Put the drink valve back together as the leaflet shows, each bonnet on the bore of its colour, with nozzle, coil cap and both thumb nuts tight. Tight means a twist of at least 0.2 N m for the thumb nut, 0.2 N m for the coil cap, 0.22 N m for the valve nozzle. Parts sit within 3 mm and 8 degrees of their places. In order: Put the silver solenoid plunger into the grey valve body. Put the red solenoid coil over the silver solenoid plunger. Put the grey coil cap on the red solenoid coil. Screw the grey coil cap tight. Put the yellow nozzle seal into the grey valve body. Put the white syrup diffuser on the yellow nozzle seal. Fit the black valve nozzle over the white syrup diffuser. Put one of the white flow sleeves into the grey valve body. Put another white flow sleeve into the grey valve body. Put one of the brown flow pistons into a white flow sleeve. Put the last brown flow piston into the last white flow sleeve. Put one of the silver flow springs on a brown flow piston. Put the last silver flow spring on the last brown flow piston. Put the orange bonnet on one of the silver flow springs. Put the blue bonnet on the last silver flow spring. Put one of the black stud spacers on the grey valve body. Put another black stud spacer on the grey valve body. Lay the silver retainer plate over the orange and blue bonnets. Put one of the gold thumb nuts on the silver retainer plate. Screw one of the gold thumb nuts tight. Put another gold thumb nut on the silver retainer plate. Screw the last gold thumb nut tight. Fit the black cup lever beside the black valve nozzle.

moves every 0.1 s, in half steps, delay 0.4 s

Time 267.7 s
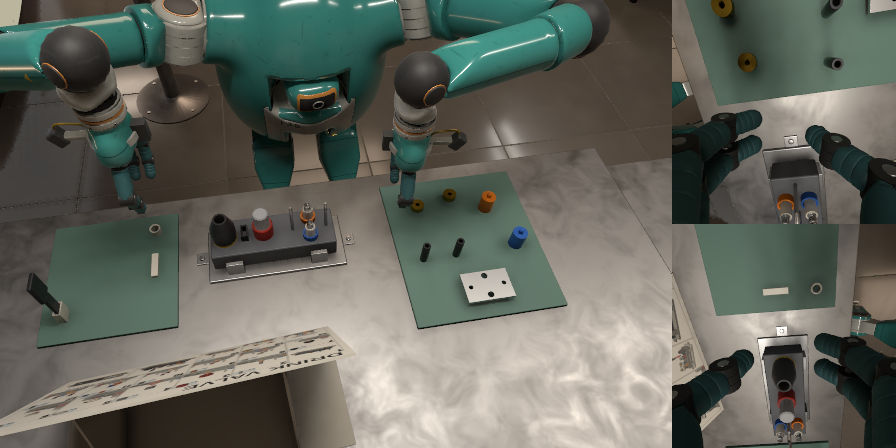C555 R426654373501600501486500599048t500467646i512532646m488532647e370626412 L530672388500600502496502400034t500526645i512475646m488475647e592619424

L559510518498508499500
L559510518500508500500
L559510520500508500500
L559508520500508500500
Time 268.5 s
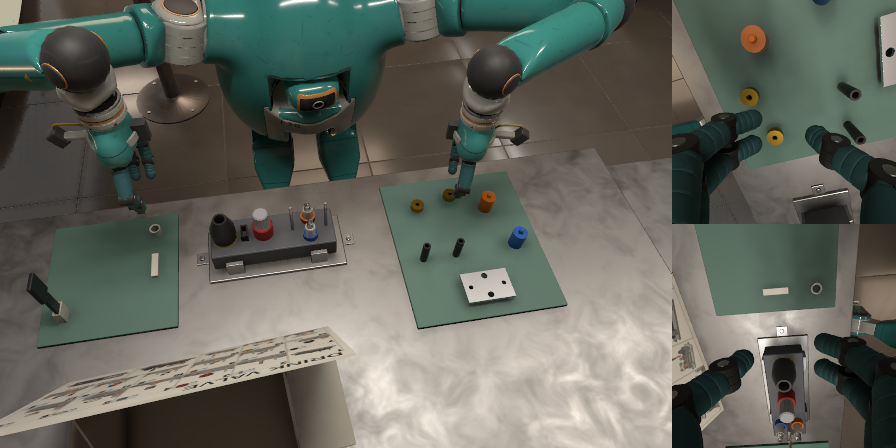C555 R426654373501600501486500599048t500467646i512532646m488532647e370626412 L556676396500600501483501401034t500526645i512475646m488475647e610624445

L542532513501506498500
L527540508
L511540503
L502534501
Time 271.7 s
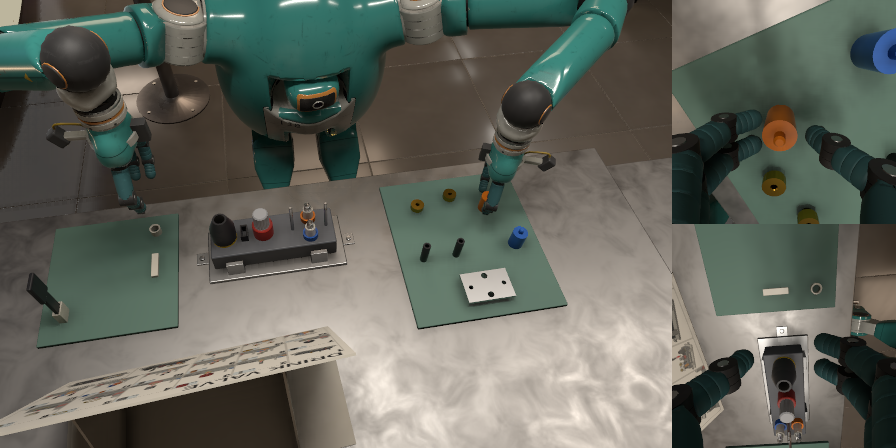C555 R426654373501600501486500599048t500467646i512532646m488532647e370626412 L573696401500600500474500403034t500526645i512475646m488475647e618630460

Lt500496500i500505500m500505500
Lt500496500i500504500m500505500
Lt500496500i500504500m500505500
Lt500496500i500505500m500505500
Lt500501500m500505500
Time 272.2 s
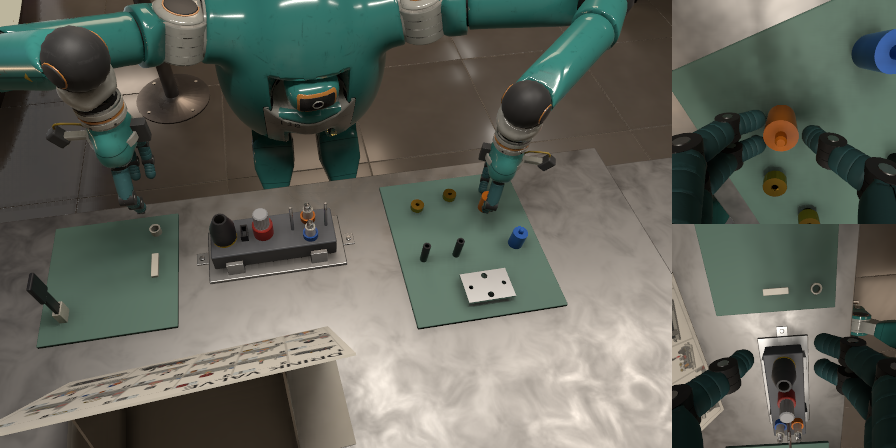C555 R426654373501600501486500599048t500467646i512532646m488532647e370626412 L573696401500600500474500403027t500523645i512478646m488479647e618630460

Lt500499499i500501499m500501499
Lt500495498i500502498m500503498
Lt500493498i500502499m500502499
hold
Lt500495499m500503499
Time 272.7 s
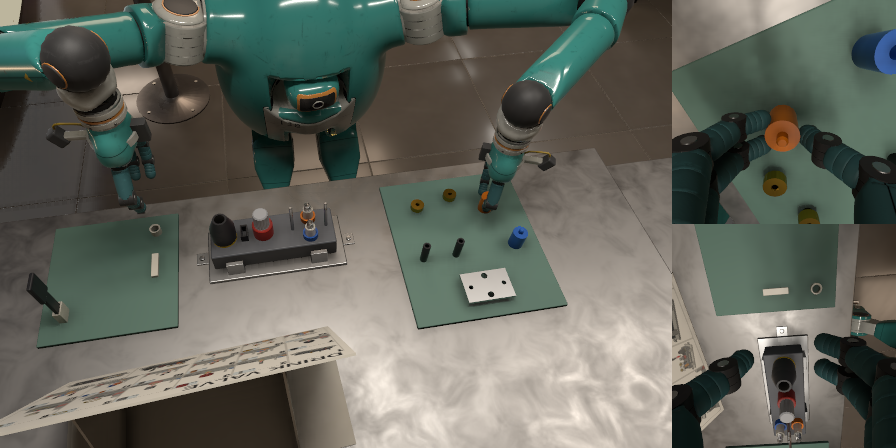C555 R426654373501600500486500599048t500467646i512532646m488532647e370626412 L573696401500600500474500403020t500520646i512482647m488483647e618630460

Lt500496499i500504499m500504499
hold
hold
L500494500
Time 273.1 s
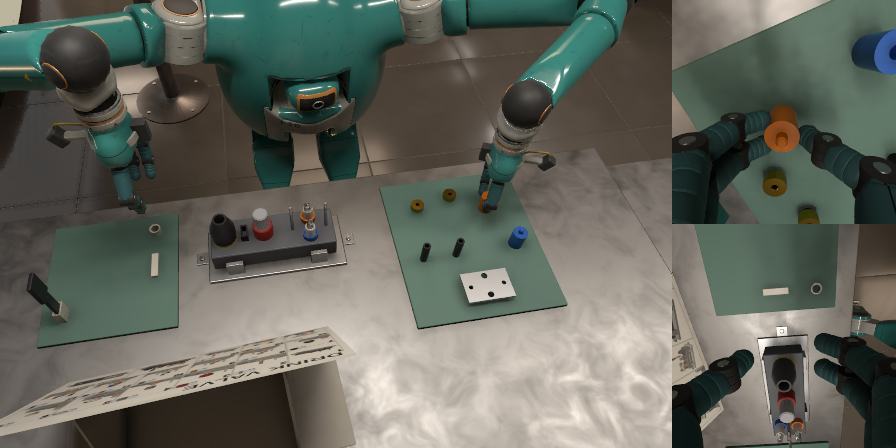C555 R426654373501600501486500599048t500467646i512532646m488532647e370626412 L573696401500600500474500403019t500518645i512481646m488483647e618630460

L500488500
L500476500e498488506
L500466500e496484505
L500452500
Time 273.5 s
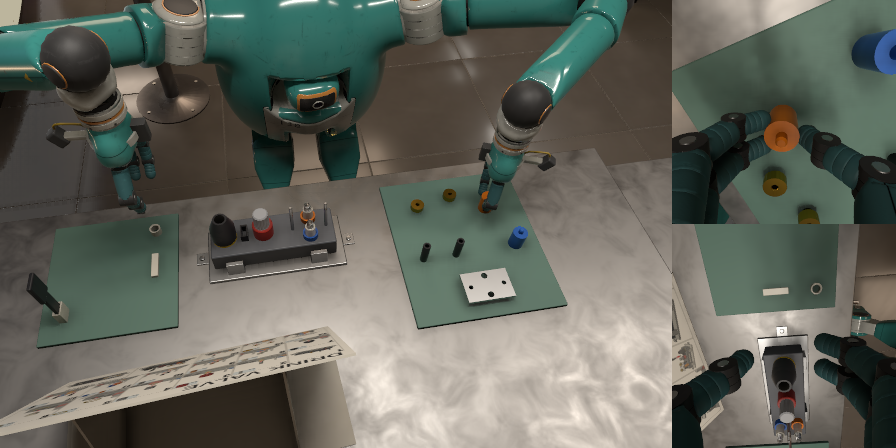C555 R426654373501600501486500599048t500467646i512532646m488532647e370626412 L573696401500600500474500403019t500519645i512482646m488483647e618630460

L500442500
L494440498
L485446495
L465460492
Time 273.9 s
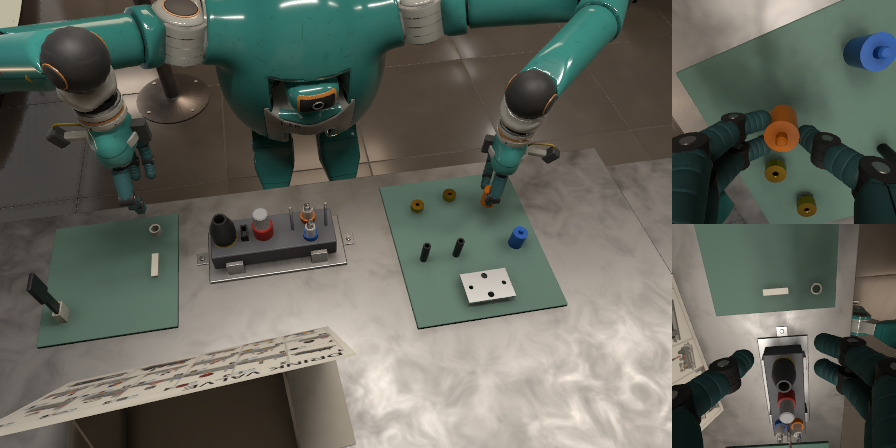C555 R426654373501600500486500599048t500467646i512532646m488532647e370627411 L573689401500600500474500403019t500519645i512482646m488483647e618628461

L448476491
L441484489
L441488489
L441488489
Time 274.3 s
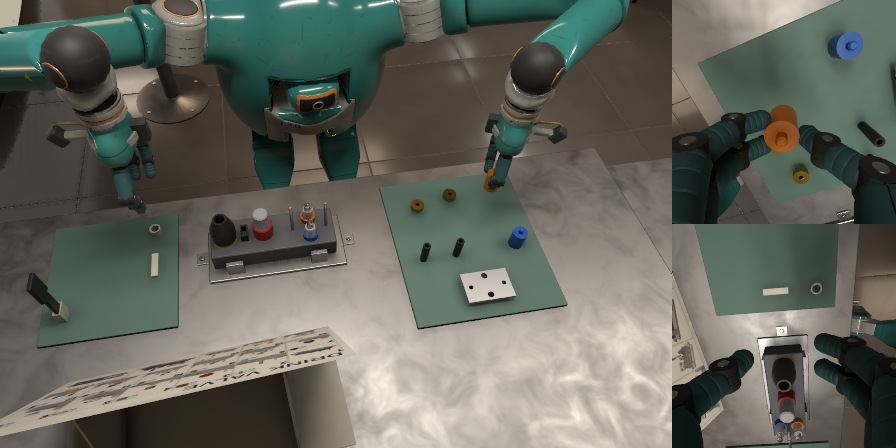C555 R426654373501600500486500599048t500467646i512532646m488532647e370627411 L569677400500600500474500403019t500519645i512482646m488483647e616625458

L441488489e474484455
L441486489499502502500e471484456
L441486489e469486457
L440490490
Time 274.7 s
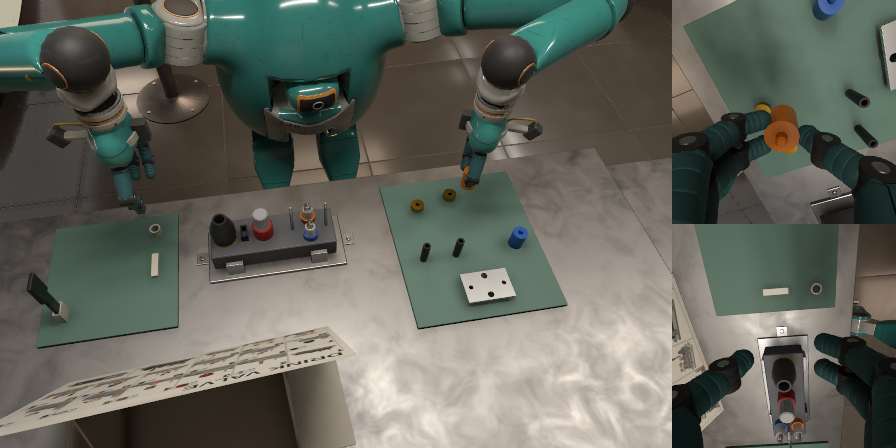C555 R426654373501600501486500599048t500467646i512532646m488532647e370627411 L558675398500600500474500403019t500519645i512482646m488483647e613624451

L441488489
L441486489
L441488489
L441488489
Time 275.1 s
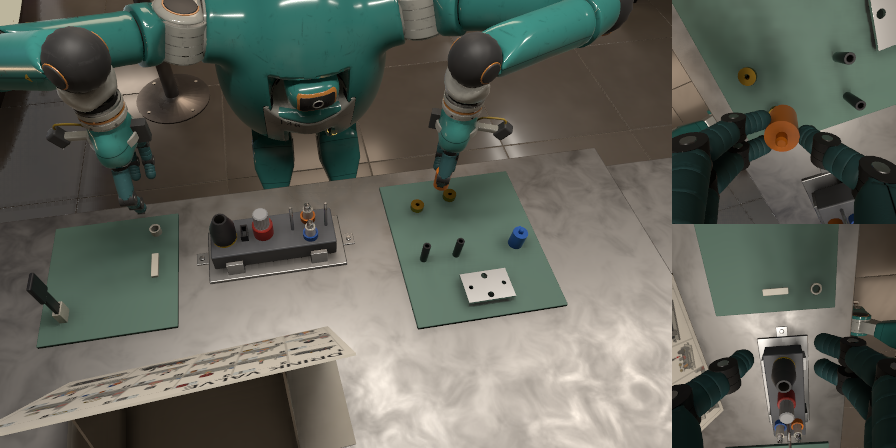C555 R426654373501600501486499599048t500467646i512532646m488532647e370626412 L544672396500600500474500404019t500519645i512482646m488483647e605621438

L441488489
L441488489e453484467
L441488489
L440486490
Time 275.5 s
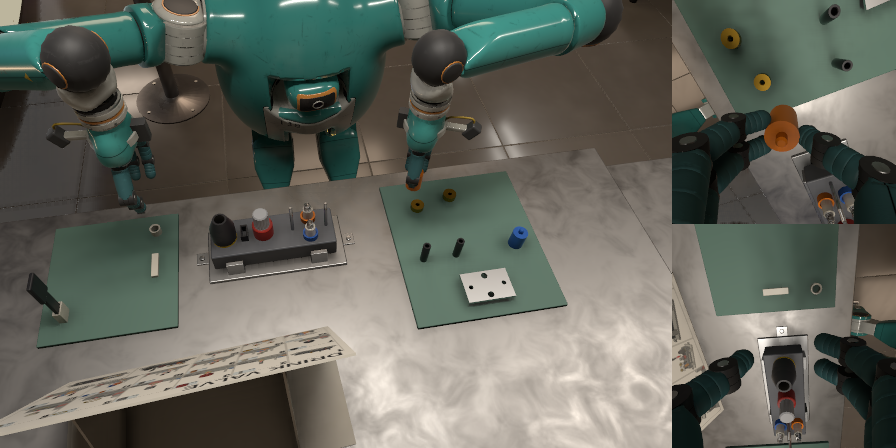C555 R426654373501600500486500599048t500467646i512532646m488532647e370626412 L531669393499600500474500404019t500519645i512482646m488483647e596619429

L438486490
L440488490
L441490489
L441494489
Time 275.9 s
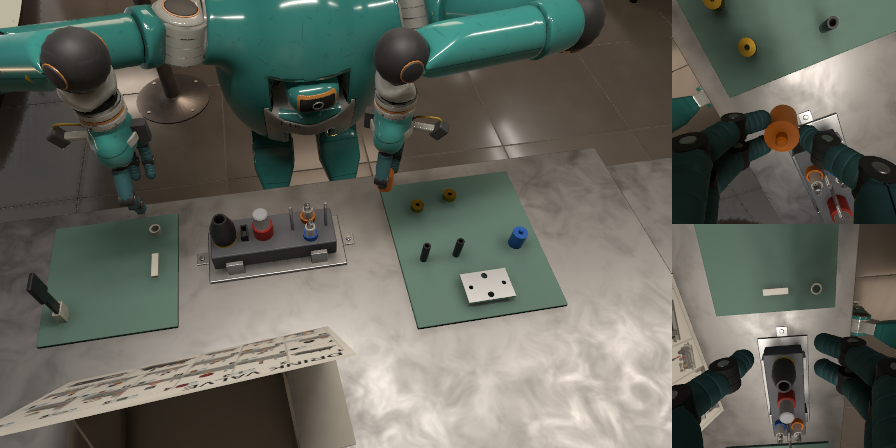C555 R426654373501600500486500599048t500467646i512532646m488532647e370627411 L517666391499600500474500404019t500519645i512482646m488483647e585615422

L439498488
L439500488
L441502489
L445510490e448496485
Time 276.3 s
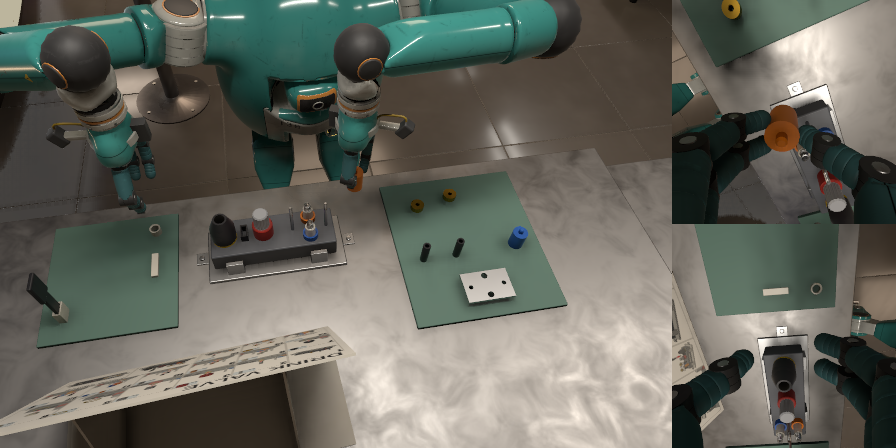C555 R426654373501600500486500599048t500467646i512532646m488532647e370627411 L506664389499600500474500404019t500519645i512482646m488483647e577614417

L451520489
L471528493
L490534499
L500526500
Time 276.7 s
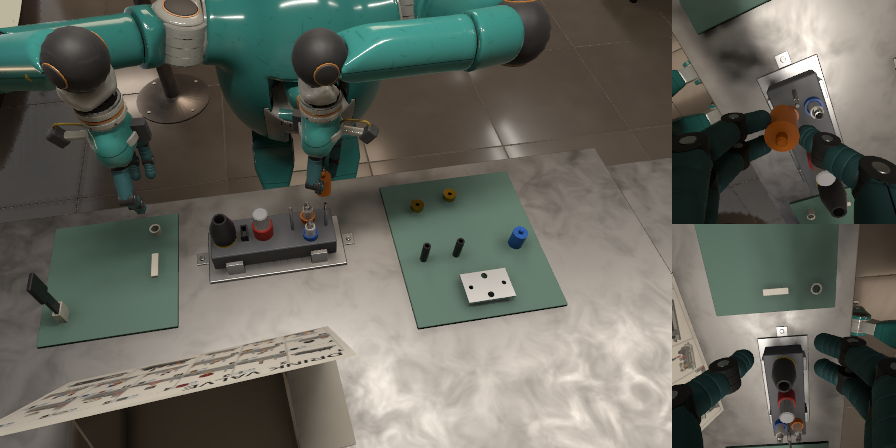C555 R426654373501600501486500599048t500467646i512532646m488532647e370627411 L491665386500600500474500404019t500519645i512482646m488483647e562613411

L500516500
hold
hold
L500500500
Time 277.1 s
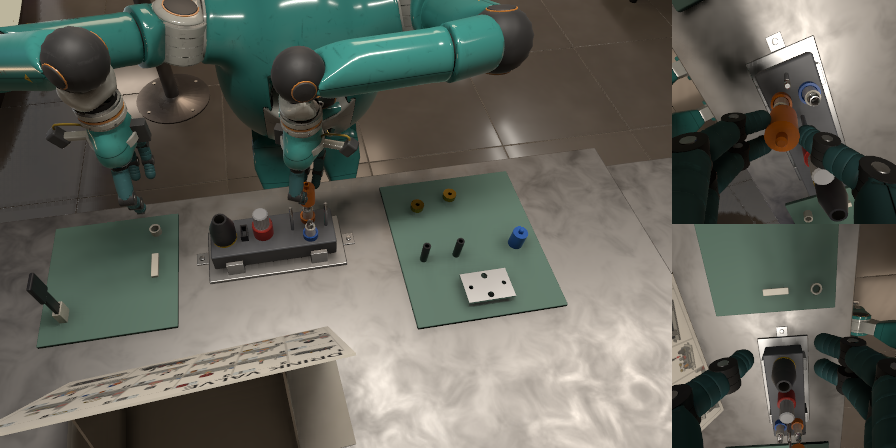C555 R426654373501600501486500599048t500467646i512532646m488532647e370626411 L488671385499600500474500404019t500519645i512482646m488483647e559616409

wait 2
L500502500
L499504502502500499500
L499504502504500499500
L499504502504500499500
L499506502
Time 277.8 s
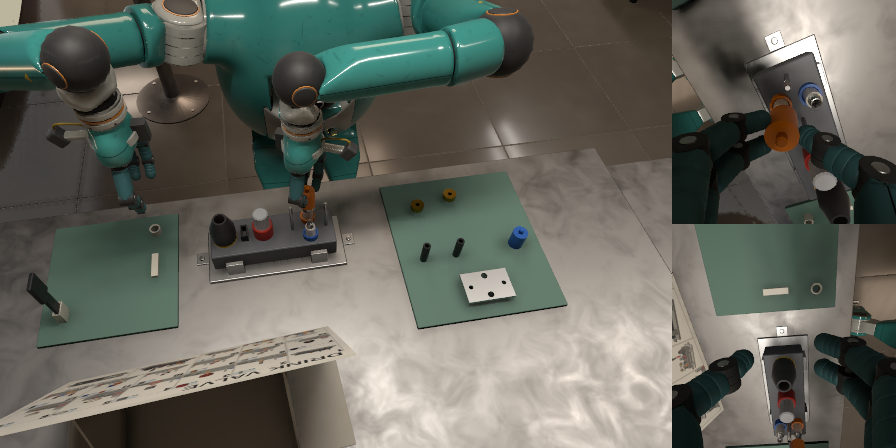C555 R426654373501600500486500599048t500467646i512532646m488532647e370626411 L487672385499600500474500404019t500519645i512482646m488483647e559616409

L499508502502500501500
L500508500
L500508500
L500508500
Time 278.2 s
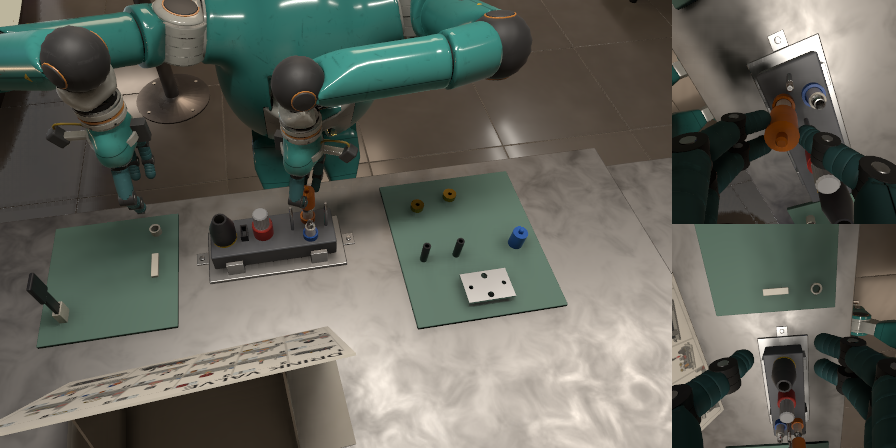C555 R426654373501600501486500599048t500467646i512532646m488532647e370626411 L487673386500600503474502404019t500519645i512482646m488483647e558617408

L500508500
L500508500
L500508500
L500508500
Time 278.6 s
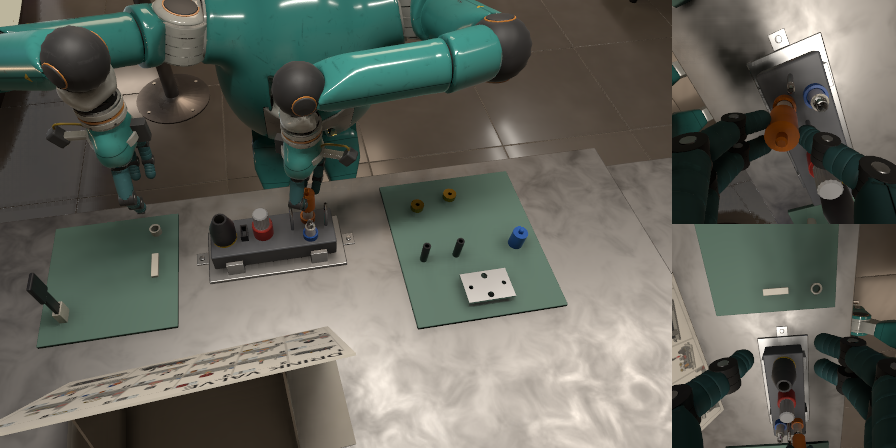C555 R426654373501600501486500599048t500467646i512532646m488532647e370626411 L487675386500600503474503404019t500519645i512482646m488483647e558618408

L500508500
L500508500
L500508500
L500508500
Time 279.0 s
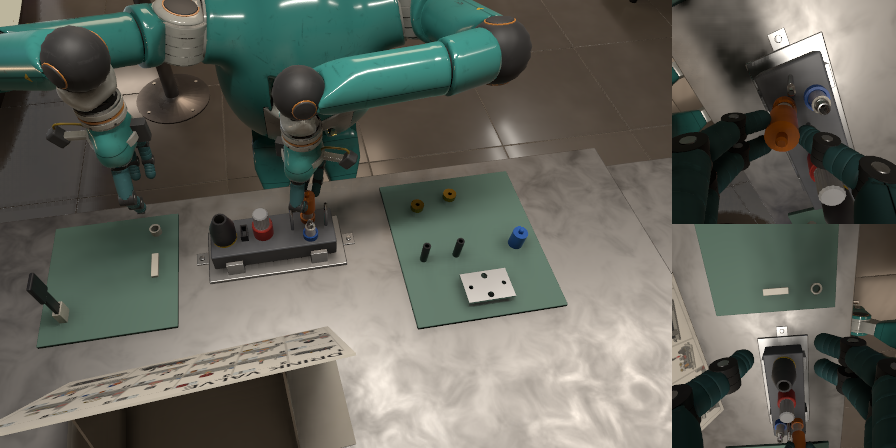C555 R426654373501600501486500599048t500467646i512532646m488532647e370626411 L487677386500600503474503404019t500519645i512482646m488483647e558619408

L501508498
L500508500
L500508500
L500508500
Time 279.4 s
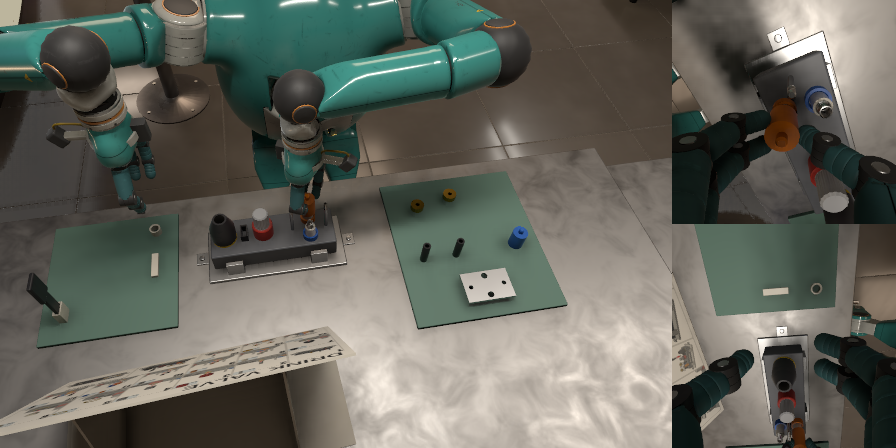C555 R426654373501600501486500599048t500467646i512532646m488532647e370626411 L487678386499600503474503404019t500519645i512482646m488483647e559620407

L500508500
L500506500
L500506500
L500506500
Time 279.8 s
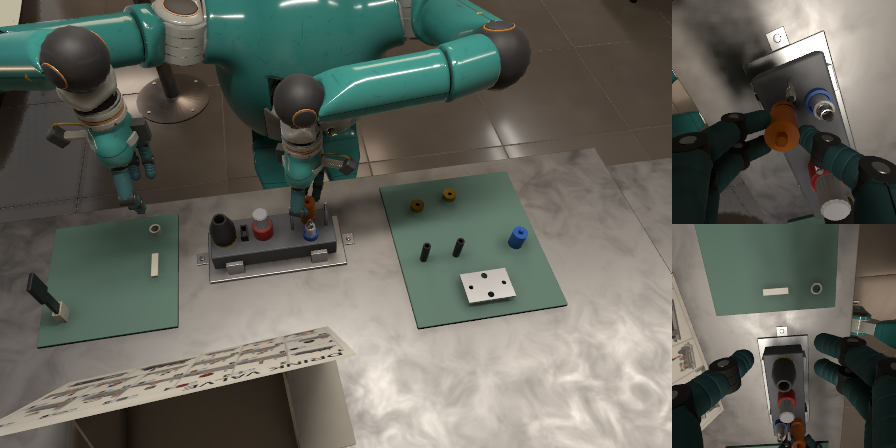C555 R426654373501600501486500599048t500467646i512532646m488532647e370626411 L487680385500600503474503404019t500519645i512482646m488483647e559621407

hold
L500500500
hold
hold
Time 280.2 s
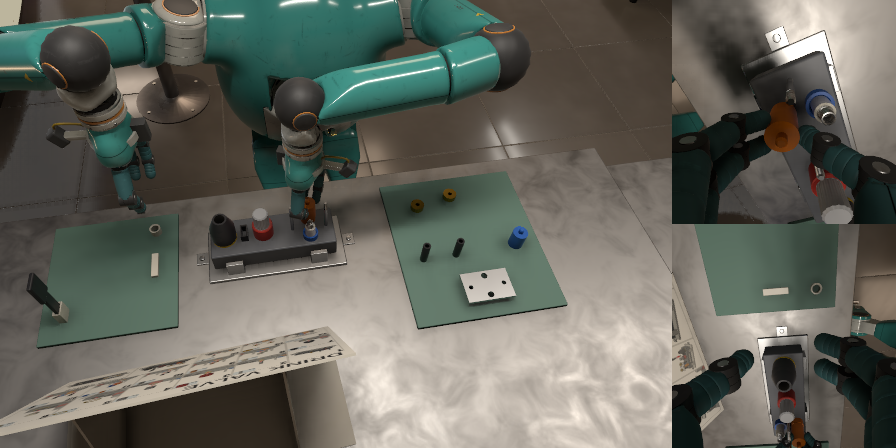C555 R426654373501600500486500599048t500467646i512532646m488532647e370626411 L487681385499600503474503404019t500518645i512482646m488484647e559621407

hold
hold
hold
Lt500495499i500504499m500505498
Lt500493498i500506499m500507498
hold
L499504502t500492497i500506498
hold
L500506500
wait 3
L500502500t500496499i500503499m500503499
L500500500t500501500i500501500m500501500
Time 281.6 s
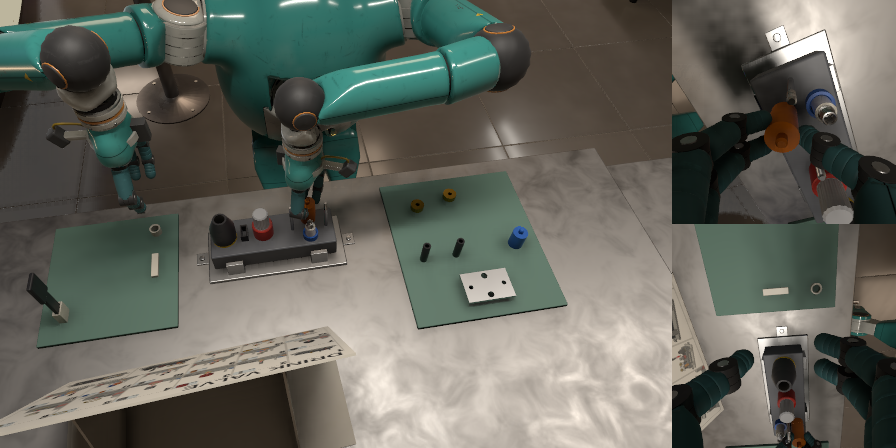C555 R426654373501600501486500599048t500467646i512532646m488532647e370626411 L487681386499600503474503404018t500518645i512482646m488484647e559621407

Lt500501500i500499500m500499500
L500500500t500503500i500497500m500497500
L500496500t500503500i500496500m500496500
L500488500t500503500
L500476500m500496500
L500466500i500499500
L504452499t500501500i500499500
L511446497
L530460497500496500500m500499500
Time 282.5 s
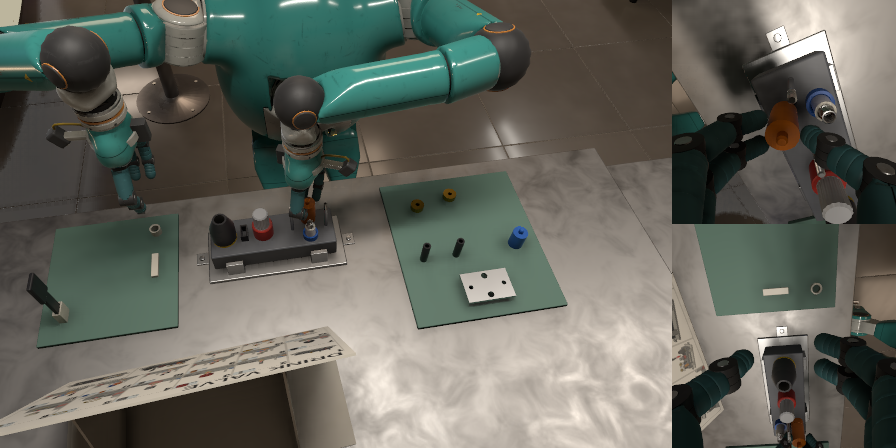C555 R426654373501600501486500599048t500467646i512532646m488532647e370626411 L487680386499600503474503404026t500522645i512479646m488480647e559621407

L549480496500492500500
L559492497500492500500
L561498497500492500500
L561502497501492498500
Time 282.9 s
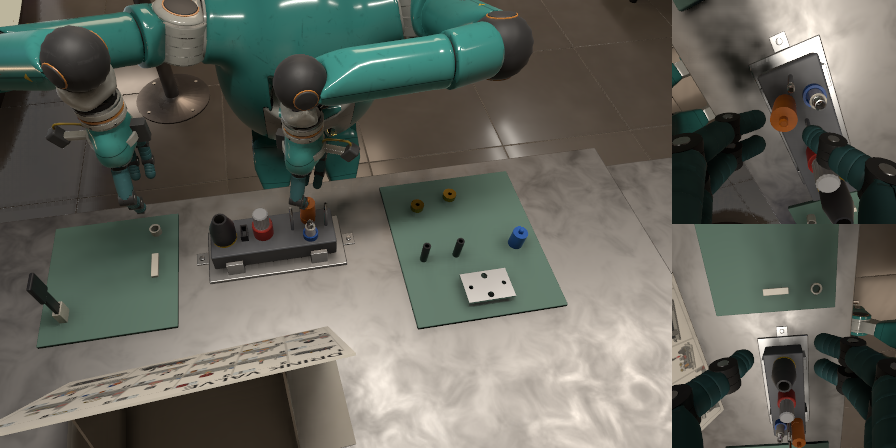C555 R426654373501600500486500599048t500467646i512532646m488532647e370626411 L489669385499600503474503404029t500524645i512477646m488478647e561616410

L561504497499492498500
L561506497498492499500
L561506497500492500500
L561508497500494500500e544502526
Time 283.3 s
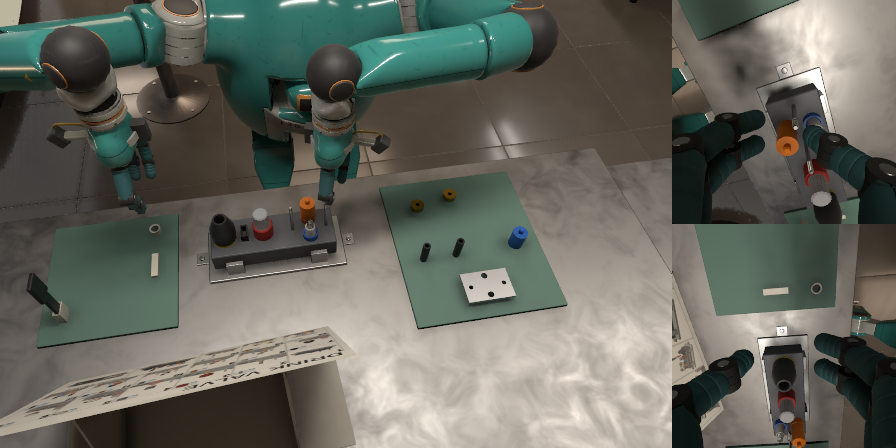C555 R426654373501600501486500599048t500467646i512532646m488532647e370626411 L500668385499600503479502402030t500524645i512477646m488477647e569616412

L561510497501494498500
L561508497501492498500
L561508497500492500500
L561508497500492500500
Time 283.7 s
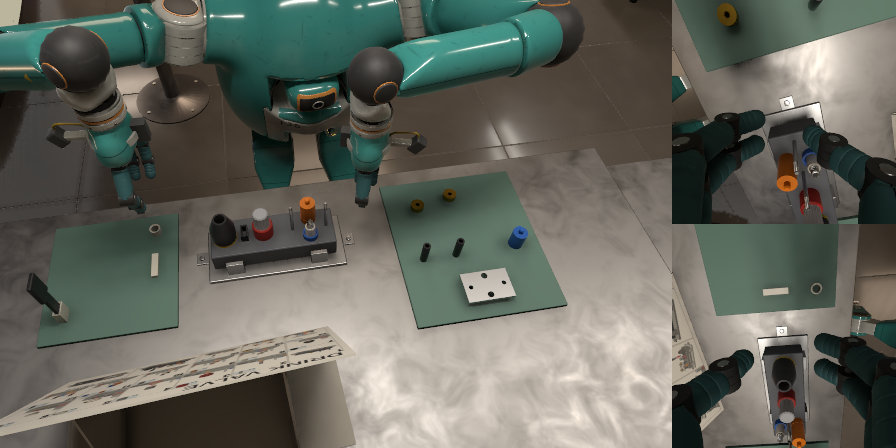C555 R426654373501600501486500599048t500467646i512532646m488532647e370626411 L515669384499600502486502401030t500524645i512477646m488477647e583618419

L561508497500492500500
L559508497499492498500
L560508495499492498500
L562508496500492500500
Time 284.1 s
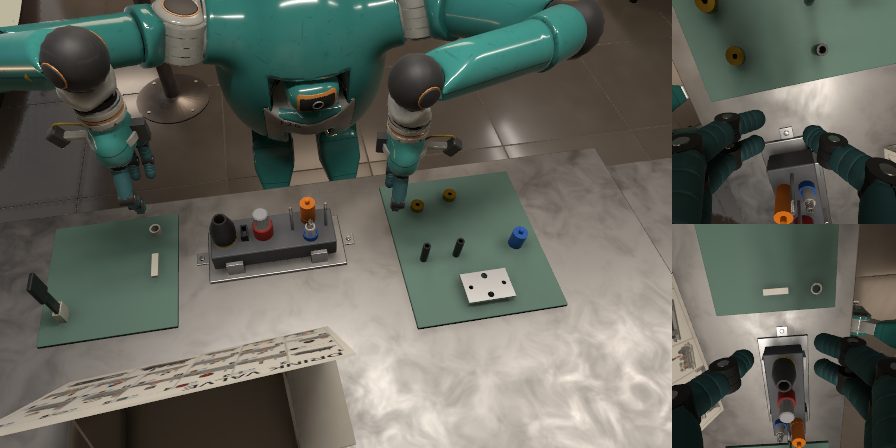C555 R426654373501600500486500599048t500467646i512532646m488532647e370626411 L527671384499600502491502400030t500524645i512477646m488477647e590619423

L562508496500492500500
L562508496500492500500e528502533
L561508497500492500500
L561508497498492499500
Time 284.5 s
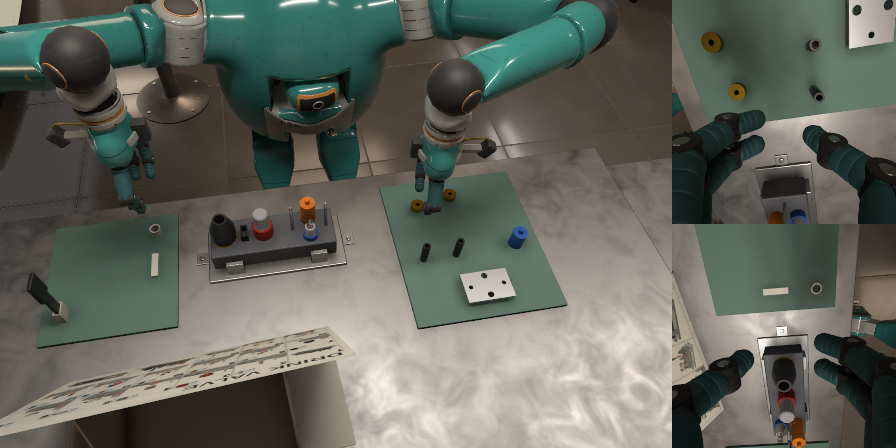C555 R426654373501600500486500599048t500467646i512532646m488532647e370626411 L542673383500600501497501400030t500524645i512477646m488477647e600622431

L561508497499492498500
L561508497501492498500
L561508497500492500500
L562508496498492499500
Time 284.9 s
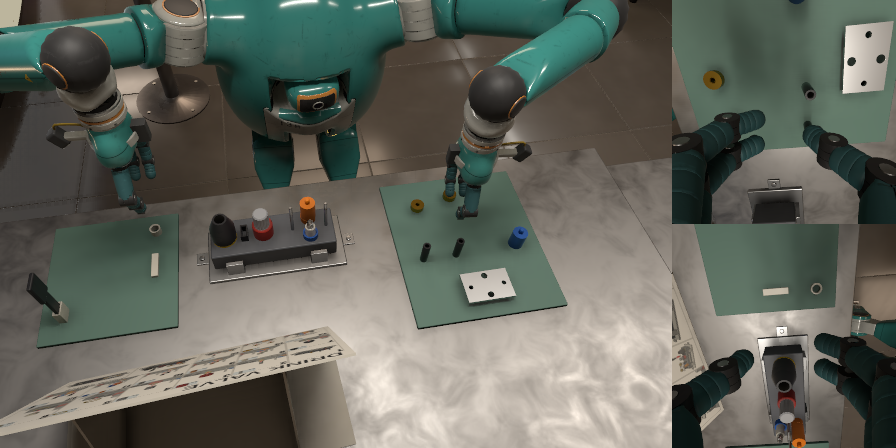C555 R426654373501600500486500599048t500467646i512532646m488532647e370627411 L555674382499600501503501400030t500524645i512477646m488477647e606623438

L559508497498492499500
L559508497500492500500
L557510496500494500500
L549524498501494498500
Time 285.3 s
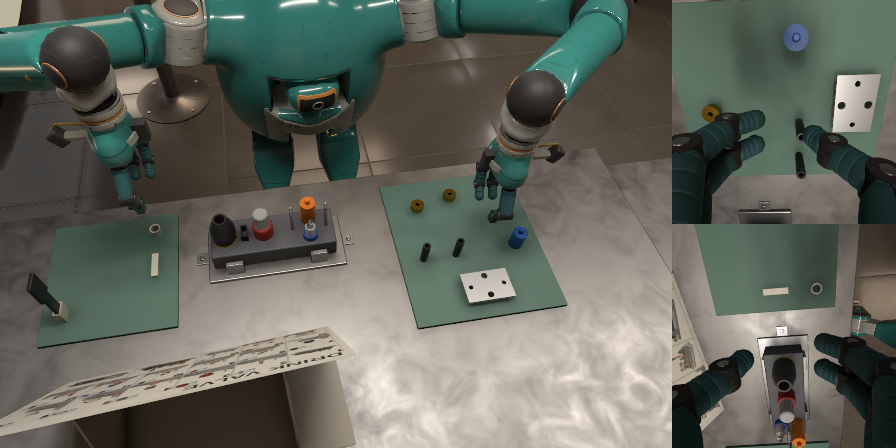C555 R426654373501600500486500599048t500467646i512532646m488532647e370627411 L569676381500600501510501400030t500524645i512477646m488477647e610625444

L534538498
L519544499500498500500e506506508
L504538499
L498526499
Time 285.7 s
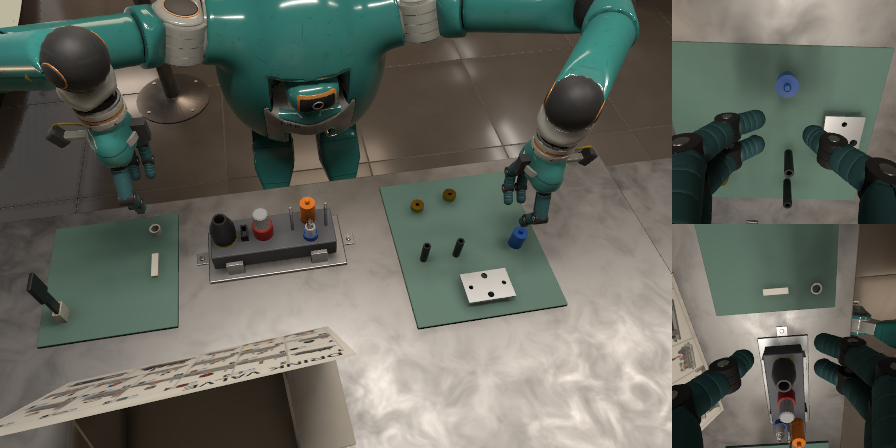C555 R426654373501600500486500599048t500467646i512532646m488532647e370627411 L581678381500600500515500401030t500524645i512477646m488477647e613627448

L498518499
hold
L500502500
hold
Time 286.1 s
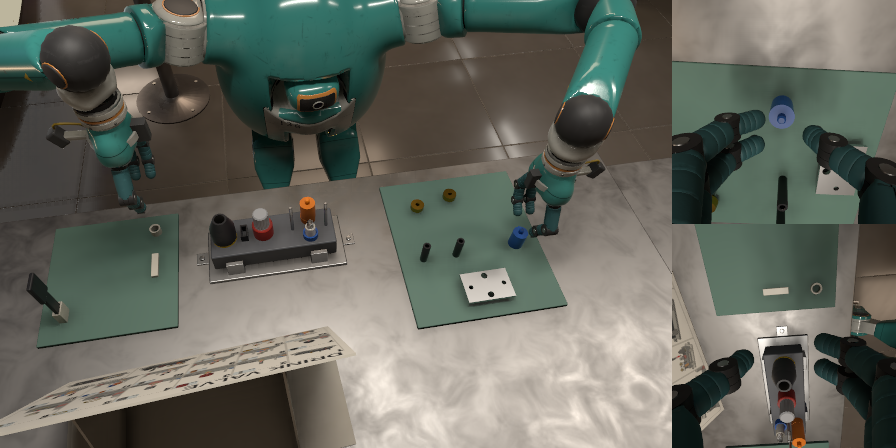C555 R426654373501600500486500599048t500467646i512532646m488532647e370626411 L585686380500600500516500401030t500524645i512477646m488477647e614628449

hold
L500502500
L500504500
L499506502
L499508502
L500510500
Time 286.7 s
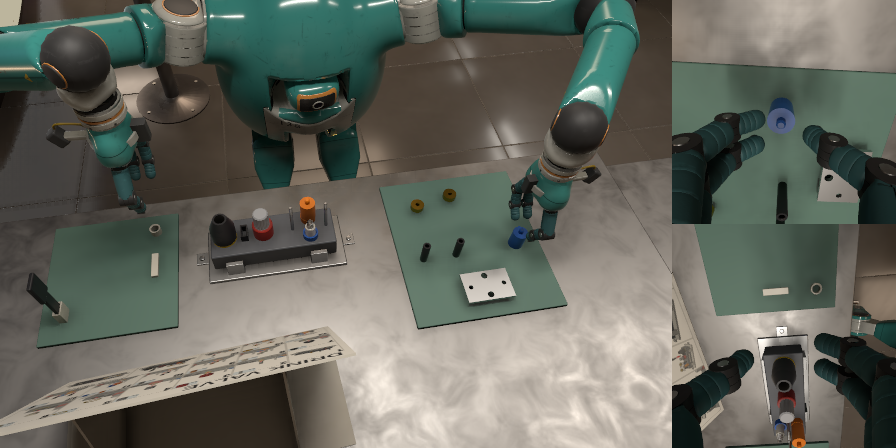C555 R426654373501600501486500599048t500467646i512532646m488532647e370626411 L585688380500600500516500401030t500524645i512477646m488477647e614629449

L500510500
L500510500
L500510500
L500510500
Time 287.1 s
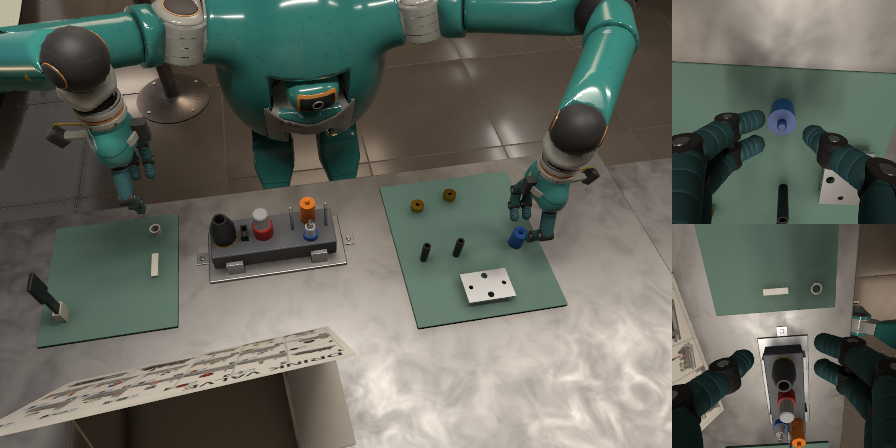C555 R426654373501600500486500599048t500467646i512532646m488532647e370626411 L585690381500600500516500401030t500524645i512477646m488477647e614629449

L500510500
L500510500498500499500
L498510499
L500510500
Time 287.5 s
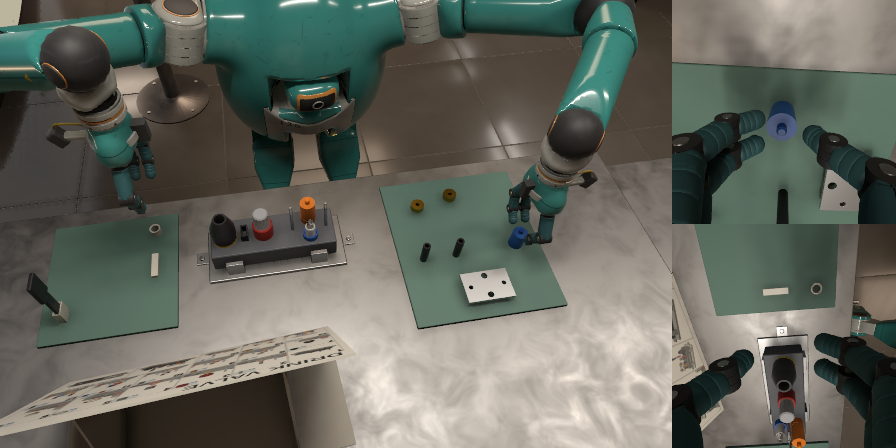C555 R426654373501600500486500599048t500467646i512532646m488532647e370626411 L585692381500600500516500401030t500524645i512477646m488477647e614630449

L499510502
L499510502
L500506500
L498504499
